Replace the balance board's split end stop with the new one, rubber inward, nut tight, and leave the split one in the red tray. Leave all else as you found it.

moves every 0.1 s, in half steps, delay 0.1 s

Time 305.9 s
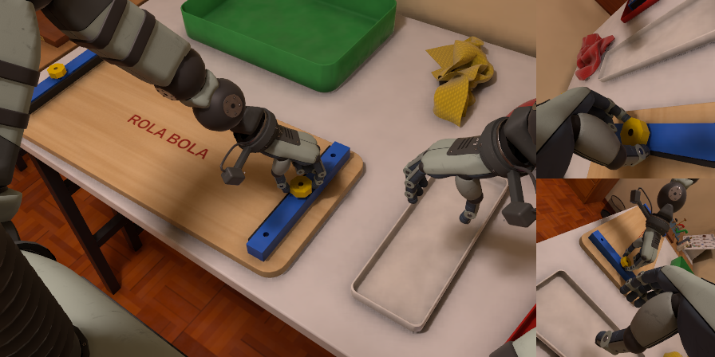C549 R541643357500600500420499560053t512506604i518572605m503572605r490572602e549568279 L499669391502600500401502487019t511482605i513439605m505462558r491465552e433565376

Lt498485497
Lt497485497i504515497
Lt497484497i505515496
Lt497483497i505516496
Lt497482498i503516496
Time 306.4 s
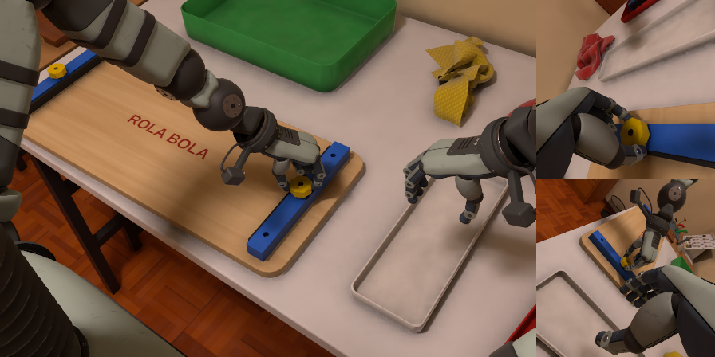C549 R541643357500600500420499560053t512506604i518572605m503572605r490572602e549568279 L499669391502600500401502487017t507481605i516441606m505462558r491465552e433565376

Lt499481498i501516496
Lt501481498i500516496
Li499516496
Lt496497500i504502500
Lt495500499i504499500
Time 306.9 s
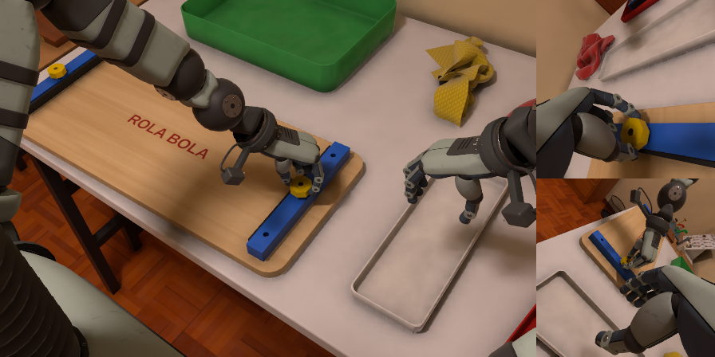C549 R541643357500600500420499560053t512506604i518572605m503572605r490572602e549568279 L499669391502600501401502487010t498476604i526446606m505462558r491465552e433565376

Lt497501500i503497500
Lt503504500i498495500
Lt510508501i490492500
Lt516508500i485492500
Lt515505500i485496500
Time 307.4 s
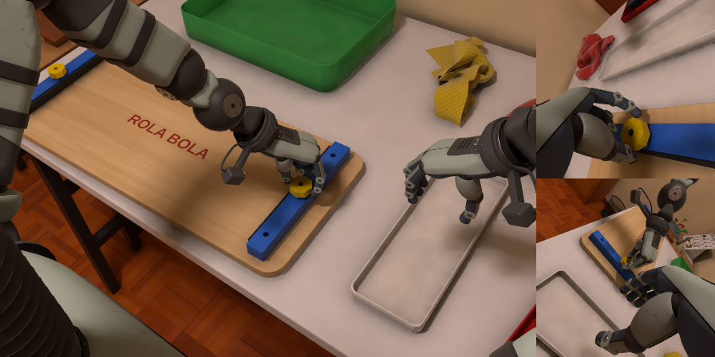C549 R541643357499600500420499560053t512506604i518572605m503572605r490572602e549568279 L499669391502600500401502487015t497479605i527441606m505462558r491465552e433565376

Lt510498499i491503499
Lt505490498i497511498
Lt502485497i500515497
Lt499485497i502515497
Lt498485497
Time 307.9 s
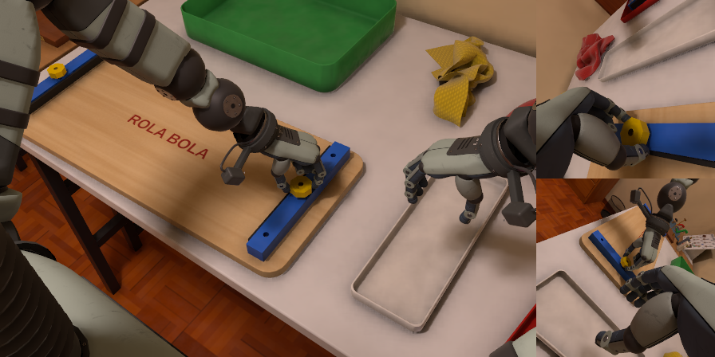C549 R541643357500600500420499560053t512506604i518572605m503572605r490572602e549568279 L499669391502600500401502487018t511482604i512440605m505462558r491465552e433565376

Lt498485497i504515497
Lt497484497i504515496
Lt497483497i505515496
Lt497482497i504516496
Lt498481498i503516496
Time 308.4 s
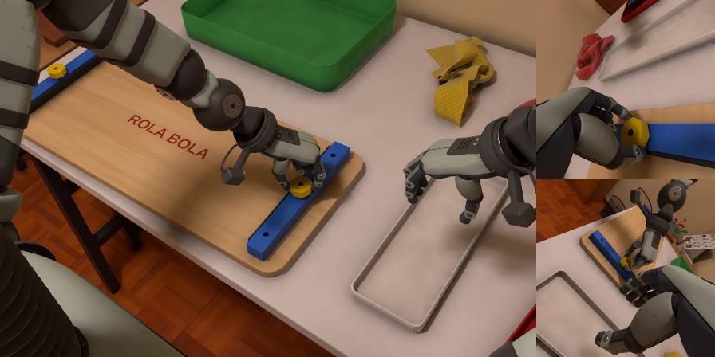C549 R541643357500600500420499560053t512506604i518572605m503572605r490572602e549568279 L499669391502600500401502487017t506481604i517441606m505462558r491465552e433565376

Lt500481498i501517496
Lt502481498
Lt497496500i504504500
Lt496499500i504500500
Lt496501499i503499500
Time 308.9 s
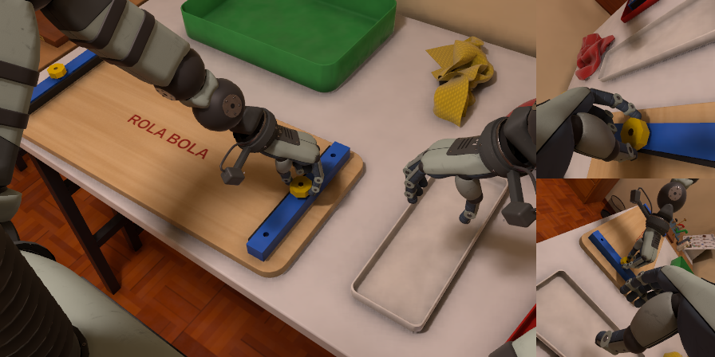C549 R541643357500600500420499560053t512506604i518572605m503572605r490572602e549568279 L499669391502600500401502487010t496476604i527446606m505462558r491465552e433565376

Lt500502500i500496500
Lt507507500i494493500
Lt514508501i487492500
Lt516507500i484493500
Lt512502500i489499500
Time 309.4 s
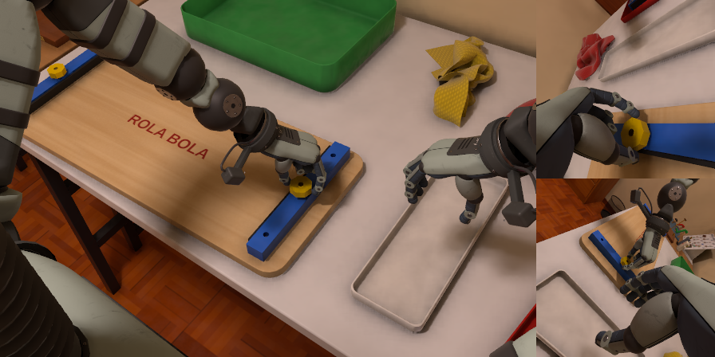C549 R541643357500600500420499560053t512506604i518572605m503572605r490572602e549568279 L499669391502600500401502487018t500481605i524439606m505462558r491465552e433565376

Lt507493499i495507499
Lt503486497i500515497
Lt502484497i501516497
Lt499485497i502515497
Lt498485497
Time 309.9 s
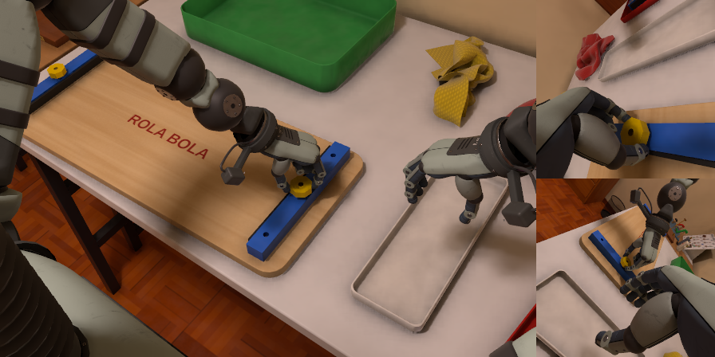C549 R541643357500600500420499560053t512506604i518572605m503572605r490572602e549568279 L499669391502600500401502487018t511482604i513440605m505462558r491465552e433565376

Lt497485497i504515496
Lt497484497i505515496
Lt497483497i505516496
Lt498482498i504516496
Lt499481498i501517496
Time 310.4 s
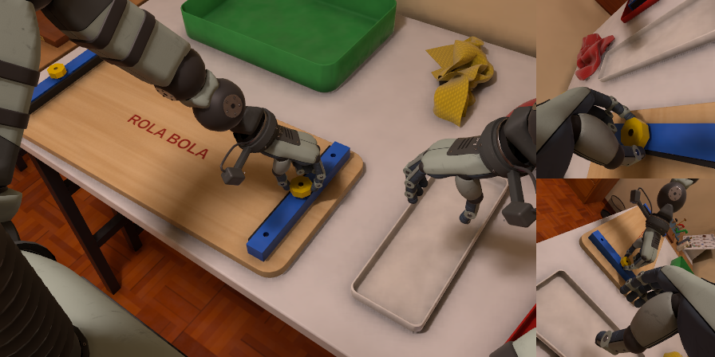C549 R541643357500600500420499560053t512506604i518572605m503572605r490572602e549568279 L499669391502600500401502487016t505480604i519442606m505462558r491465552e433565376

Lt501481498i499516496
Lt503482498i497516496
Lt496498500i503502500
Lt495500499i504499500
Lt498502500i503497500
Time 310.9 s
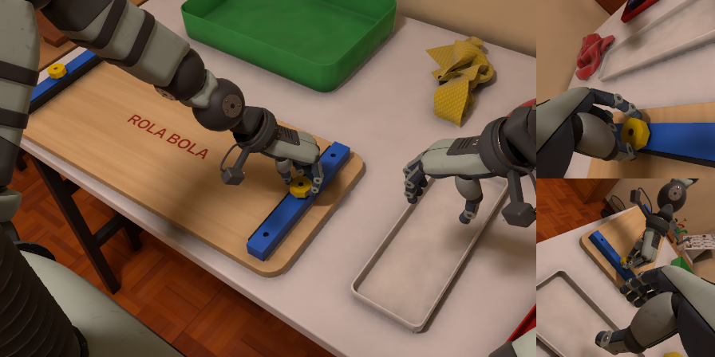C549 R541643357500600500420499560053t512506604i518572605m503572605r490572602e549568279 L499669391502600500401502487009t496476604i527446606m505462558r491465552e433565376

Lt504505500i497494500
Lt511508501i489492500
Lt516508500i484492500
Lt514504500i486496500
Lt509497499i493504499
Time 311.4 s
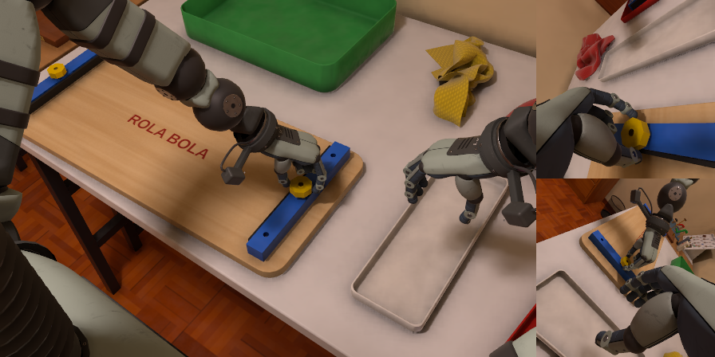C549 R541643357500600500420499560053t512506604i518572605m503572605r490572602e549568279 L499669391502600500401502487020t503483605i520438606m505462558r491465552e433565376

Lt504489498i498512498
Lt503484497i501516497
Lt499485497i502515497
hold
Lt498485497i504515496
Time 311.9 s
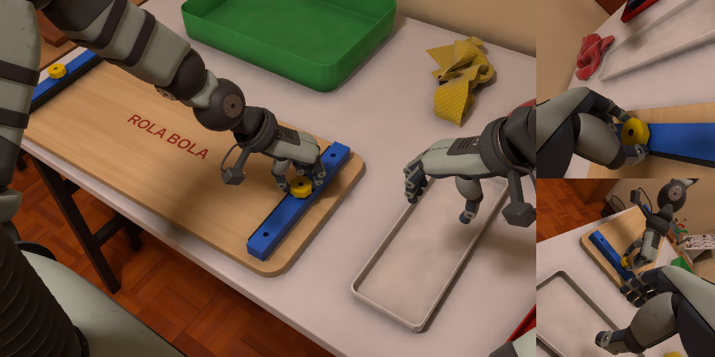C549 R541643357500600500420499560053t512506604i518572605m503572605r490572602e549568279 L499669391502600500401502487018t510482604i513440606m505462558r491465552e433565376

Lt497484497i504515496
Lt497483497i505516496
Lt497482497
Lt499481498i502517496
Lt500481498i500517496
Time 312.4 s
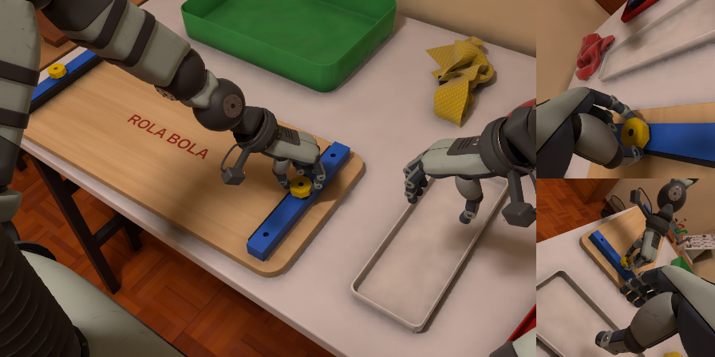C549 R541643357500600500420499560053t512506604i518572605m503572605r490572602e549568279 L499669391502600500401502487015t503480604i521442606m505462558r491465552e433565376

hold
Lt497496500i504503500
Lt496500500i505500500
Li504499500
Lt501503500i499496500
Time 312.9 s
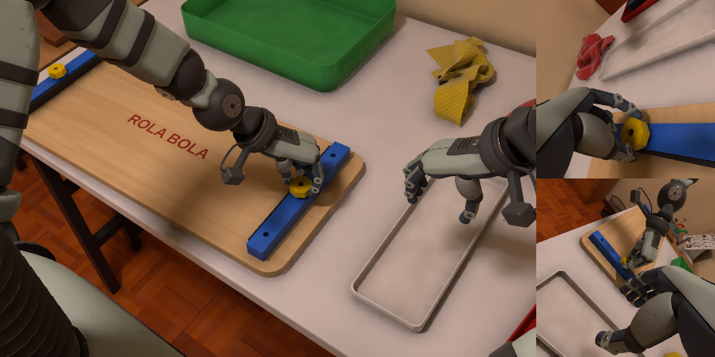C549 R541643357500600500420499560053t512506604i518572605m503572605r490572602e549568279 L499669391502600500401502487011t495477604i528446606m505462558r491465552e433565376

Lt508507500i492492499
Lt515508500i486492499
Lt516507500i485494500
Lt511500500i490500500
Lt506492499i496509499
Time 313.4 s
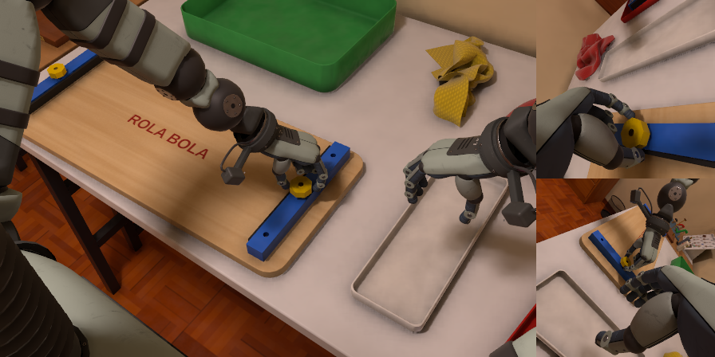C549 R541643357500600500420499560053t512506604i518572605m503572605r490572602e549568279 L499669391502600500401502487022t507484604i517437605m505462558r491465552e433565376

Lt503485497i500515497
Lt499485497i502515497
Lt498485497
Lt498485497i503514497
Lt497484497i503515497
